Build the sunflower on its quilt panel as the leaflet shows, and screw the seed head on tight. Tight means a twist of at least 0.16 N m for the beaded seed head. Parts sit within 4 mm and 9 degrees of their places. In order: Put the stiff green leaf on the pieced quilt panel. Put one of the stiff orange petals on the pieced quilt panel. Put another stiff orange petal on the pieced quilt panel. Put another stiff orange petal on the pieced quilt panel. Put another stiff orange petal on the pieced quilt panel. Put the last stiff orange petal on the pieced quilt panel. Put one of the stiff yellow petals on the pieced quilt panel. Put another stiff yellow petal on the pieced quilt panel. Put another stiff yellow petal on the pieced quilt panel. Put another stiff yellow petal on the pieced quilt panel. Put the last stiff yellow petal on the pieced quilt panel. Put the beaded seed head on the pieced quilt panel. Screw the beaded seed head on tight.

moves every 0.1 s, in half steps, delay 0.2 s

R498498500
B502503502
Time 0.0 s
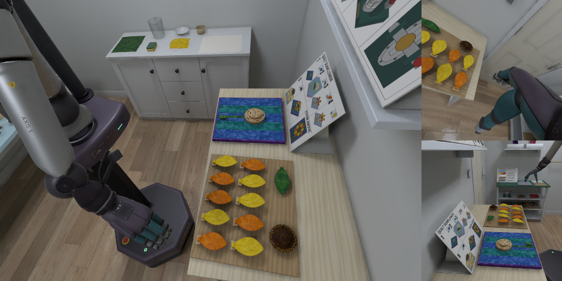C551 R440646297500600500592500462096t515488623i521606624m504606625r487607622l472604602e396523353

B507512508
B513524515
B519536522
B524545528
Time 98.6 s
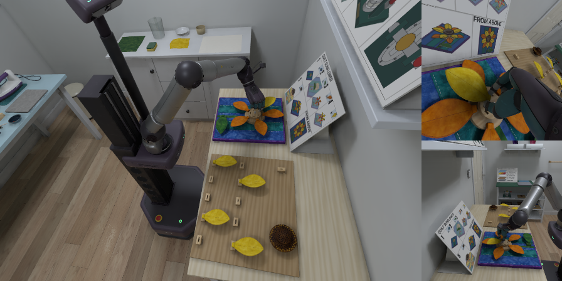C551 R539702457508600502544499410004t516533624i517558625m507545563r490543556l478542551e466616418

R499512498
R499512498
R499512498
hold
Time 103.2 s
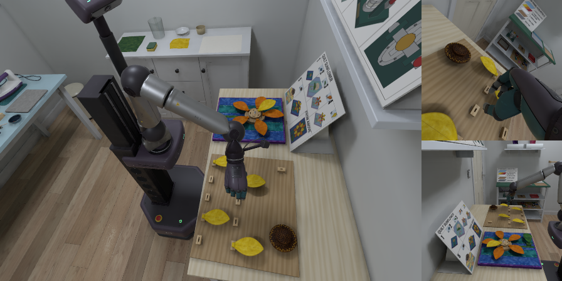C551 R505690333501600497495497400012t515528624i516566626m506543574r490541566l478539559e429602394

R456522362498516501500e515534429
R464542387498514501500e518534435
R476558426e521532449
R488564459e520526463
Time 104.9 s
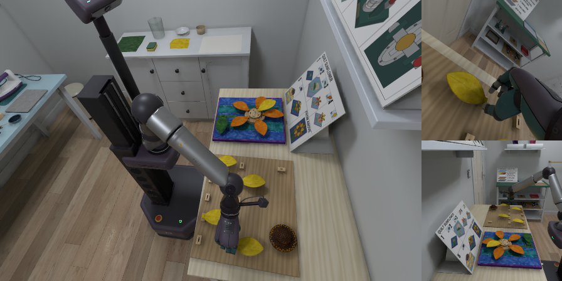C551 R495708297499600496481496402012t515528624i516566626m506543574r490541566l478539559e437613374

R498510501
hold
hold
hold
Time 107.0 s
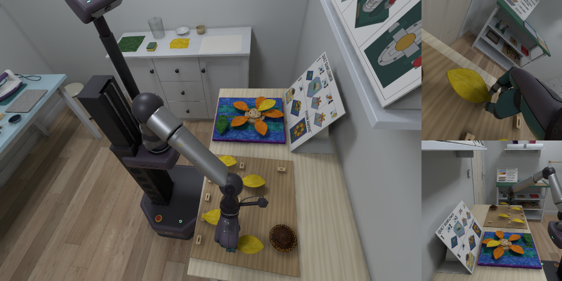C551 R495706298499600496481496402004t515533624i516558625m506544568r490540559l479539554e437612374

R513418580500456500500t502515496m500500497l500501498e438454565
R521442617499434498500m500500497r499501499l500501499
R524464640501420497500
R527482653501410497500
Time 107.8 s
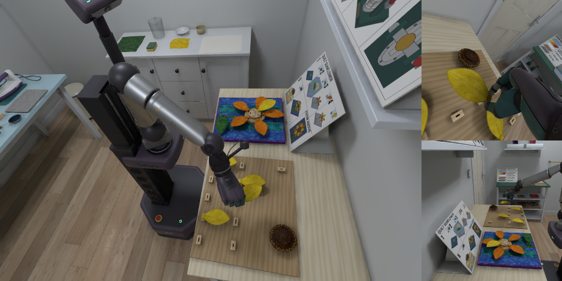C551 R502688331503600496547495412004t515533624i516558625m506545563r490542556l478542551e419599397

R537498663503406498500e461496524
R537498663503406498500e465500499
R538496665503406498500e466504469
R537498666505404497500e468512428
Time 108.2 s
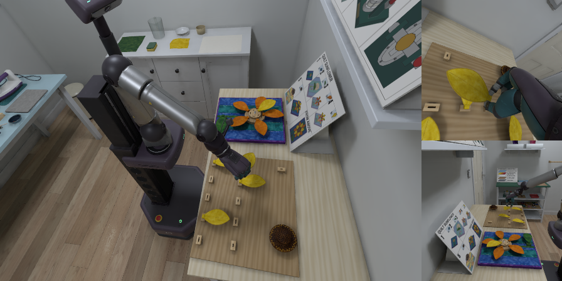C551 R508688359504600500586496449004t515533624i516558625m506545562r490543556l478542551e411597406

R534498665505404497500e480522396
R531500664506404499500
R530498662506406499500
R532498661506404499500
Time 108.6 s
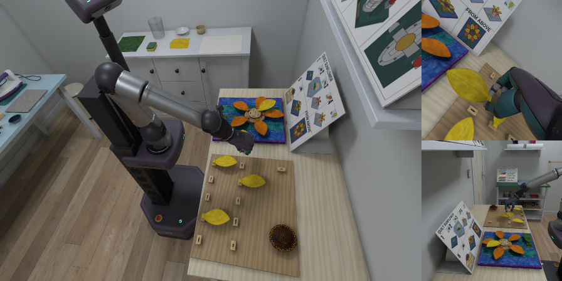C551 R514689386504600503600496501004t515533624i516558625m506545562r490543556l478542551e407599399

R535496662504406500500
R535496662505406502500
R535498662504406502500
R534498660504406502500
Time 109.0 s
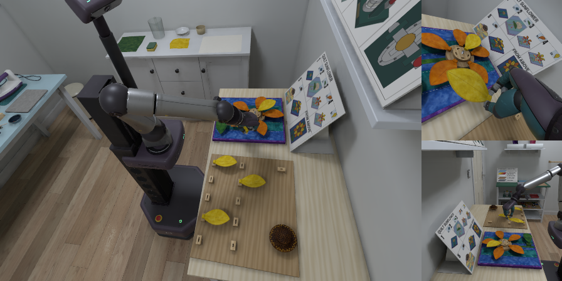C551 R519688413501600506585496553004t515533624i516558625m506545562r490543556l478542551e414605379

R533498656504408502500
R532500645503414501500
R529506628503426501500
R518522593501446502500
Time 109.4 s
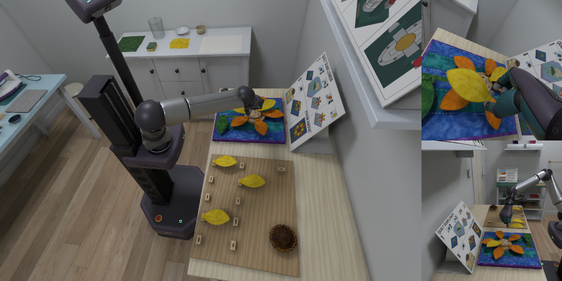C551 R525688440495600507545496589004t515533624i516558625m506545562r490543556l478542551e439617369

R510538559500468500500
R501552527500484500500
R498556508
R498546501
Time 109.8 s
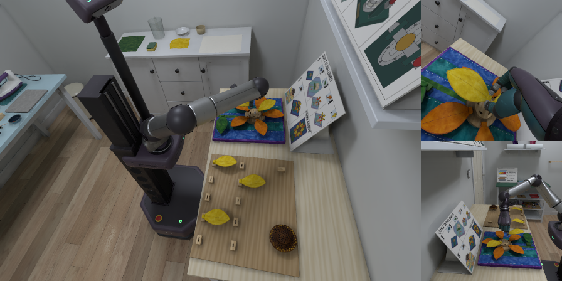C551 R529692455493600505516496599004t515533624i516558625m506545562r490543556l478542551e460627373

R499530498
hold
R497504499
hold
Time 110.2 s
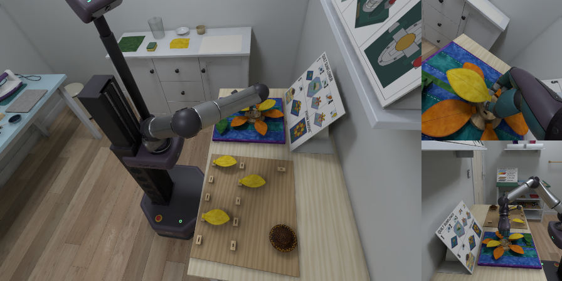C551 R529700455493600505515496599004t515533624i516558625m506545562r490543556l478542551e464630373

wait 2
R498500501499502498500
R497502502495506498500
R497506502493506499500
R497508502
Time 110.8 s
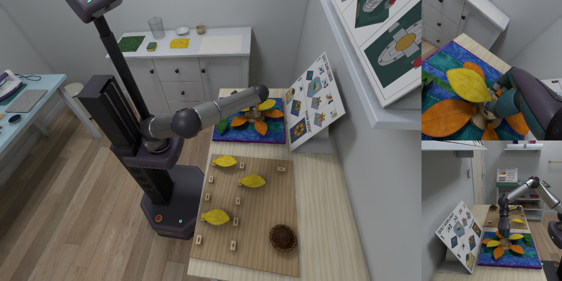C551 R529700455493600505515496599004t515533624i516558625m506545562r490543556l478542551e464631372

R497512499
R497512499t503515495i502488496r500501500
R497512499
R497512499
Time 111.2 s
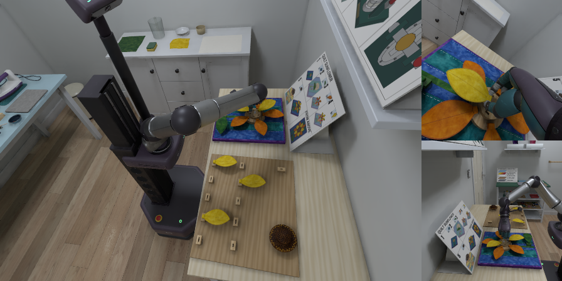C551 R528701456493600502517499598004t515533624i516558625m506545562r490543556l478542551e463629374

R499514498
R499514498
R497514499
R497510499
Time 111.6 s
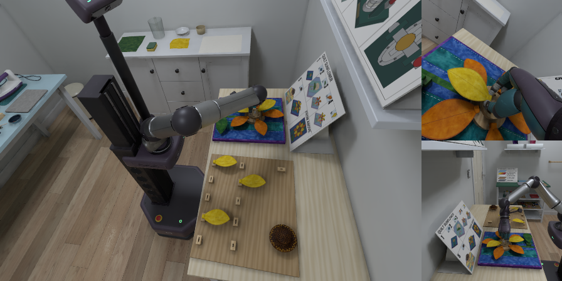C551 R528704456493600502518499598004t516533624i516559625m506545562r490543556l478542550e464630374

hold
hold
R498498501
hold
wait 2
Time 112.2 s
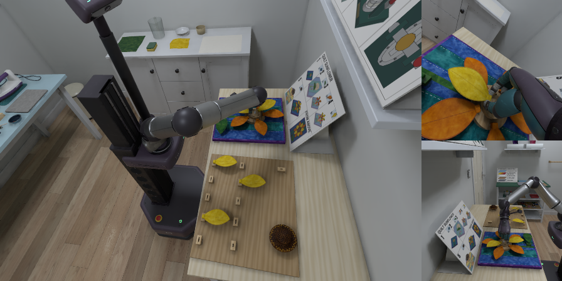C551 R529705456493600503518499598004t516533624i516559625m506545562r490543556l478542550e464630374

hold
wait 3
Rt501512496i502489496
Rt500505499i501495499
Rt500499500i500501500
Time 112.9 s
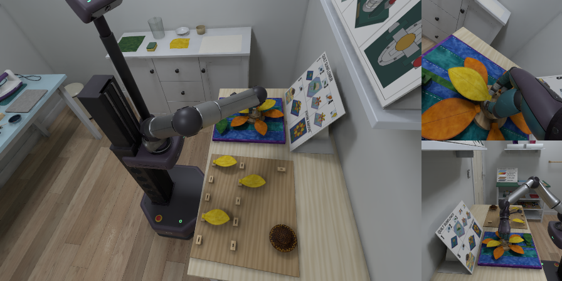C551 R529705456493600502518499598004t516533624i516559625m506545562r490543556l478542550e464630374

Rt500498500i499503500
Rt500497500i499504500
hold
hold
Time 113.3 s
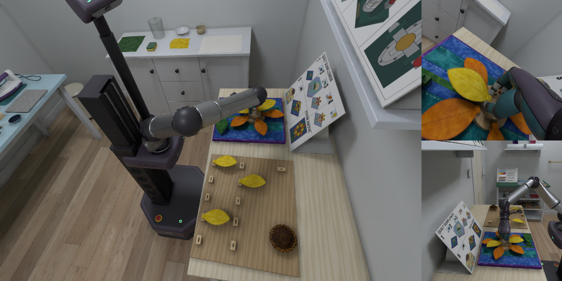C551 R529705456493600502517499598008t516531624i516561625m506545562r490543556l478542550e464630374

Ri500501500m500498503r500498502l501498502
hold
R498496497m500500502r500499502l500499501
R496492498m500501501l500500501
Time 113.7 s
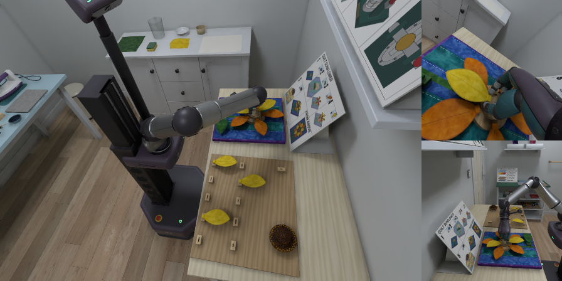C551 R529705456493600502517499598009t516529624i515564626m506544564r490542557l478541552e464630374

R499472498m500500502r500500502l500500501
R499448498m500500502r500499504l500499503
R491430489m500498504r500499504
R480424472t500499500i500502500m500498504r500499505
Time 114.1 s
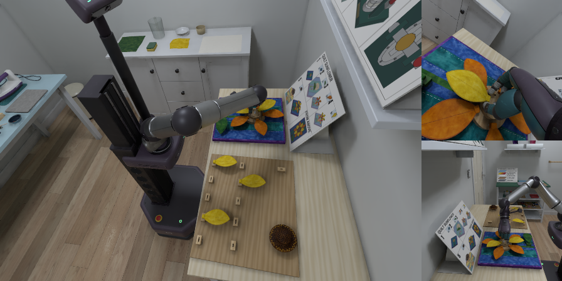C551 R529703456493600502517499598010t516529624i515564626m506544566r490541559l478540553e464630374

R456440440501502497500m500498504r500500504l501500502
R432464410m500500502r500500502
R413484384500502496500m500500502r500500501
R401494370500502496500m500501502r500500501l500500502
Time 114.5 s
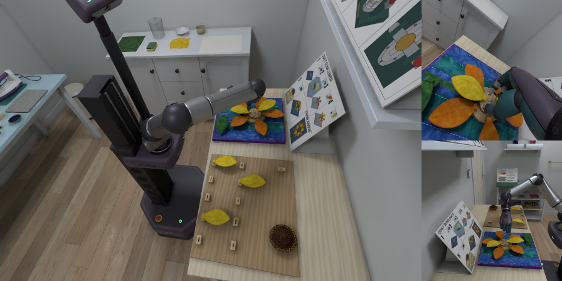C551 R525692450494600503518498598010t515528624i515566626m506541571r490540565l478539556e457625373

R396496361e353496432
R394496358501502497500l500500502e350506438
R396498357502502496500m500501501
R397500359m500501501
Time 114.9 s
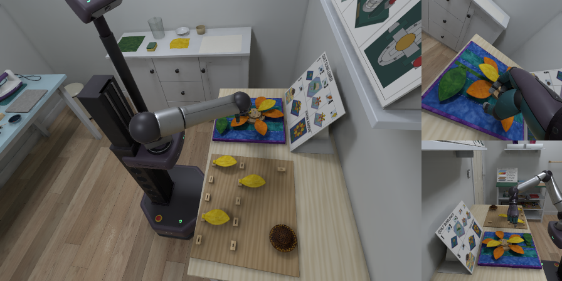C551 R509690428497600503519498598011t515528624i515567626m506542572r490540566l479539558e435621362

R398508360501502497500m500501501
R401516363501502497500m500501501
R414532381
R431550406499500498500
